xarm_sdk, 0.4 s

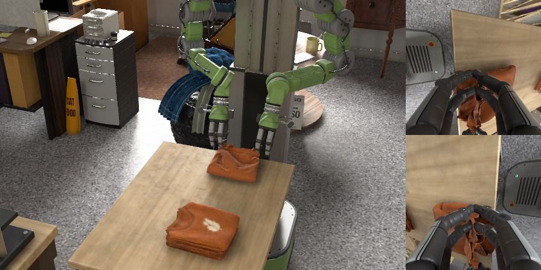R 288 -75 53, 38 7 -92, -92 2 -38, 0, tips 18 -4 147, 18 5 148, -18 6 144, -18 -8 145. L 279 101 52, 38 -7 -92, 92 2 38, 0, tips 19 3 147, 18 -6 148, -18 -3 145, -18 11 147. Base. Camera 1822 387 1024, -82 -28 -50, -33 94 1
right.set_servo_cartesian([287.8, -75.0, 52.8, -157.5, 4.0, -89.8])
right.set_gripper_position(0)
right.move_thumb(18.4, -3.8, 146.9)
right.move_index(18.4, 5.3, 147.7)
right.move_middle(-18.4, 6.2, 144.3)
right.move_ring(-18.4, -8.4, 145.2)
left.set_servo_cartesian([278.8, 100.6, 51.6, 157.3, 4.0, 89.6])
left.set_gripper_position(0)
left.move_thumb(18.9, 2.9, 147.2)
left.move_index(18.4, -6.2, 147.5)
left.move_middle(-18.4, -3.4, 145.0)
left.move_ring(-18.4, 11.4, 147.0)
base.move(0.0, 0.0, 0.0)

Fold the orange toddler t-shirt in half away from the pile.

right.set_servo_cartesian([281.8, -75.3, 46.2, -157.4, 4.1, -89.7])
right.move_thumb(18.4, 23.4, 128.5)
right.move_index(18.4, -35.4, 118.1)
right.move_middle(-18.4, -26.0, 123.3)
right.move_ring(-18.4, 25.5, 122.9)
left.set_servo_cartesian([273.0, 101.9, 44.5, 156.8, 4.2, 89.6])
left.move_thumb(18.8, -25.9, 128.0)
left.move_index(18.4, 33.6, 118.9)
left.move_middle(-18.4, 30.6, 121.0)
left.move_ring(-18.4, -26.9, 121.6)
